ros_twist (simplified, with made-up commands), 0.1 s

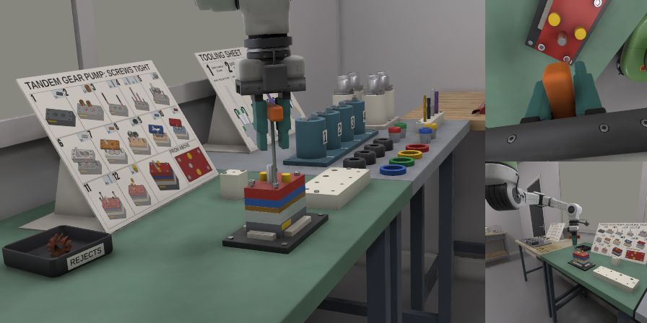R 654 -190 998, 0 0 -100, -97 -25 0, 21. Base. Camera 612 724 1169, 10 -97 -21, -99 -8 -6

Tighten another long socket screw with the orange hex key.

twist: {linear: {x: 0.004, y: 0.000, z: 0.024}, angular: {x: 0.00, y: -0.02, z: 1.28}}
gripper: {position: 0.000}
cmd_vel: {linear: {x: 0.000, y: 0.000}, angular: {z: 0.00}}
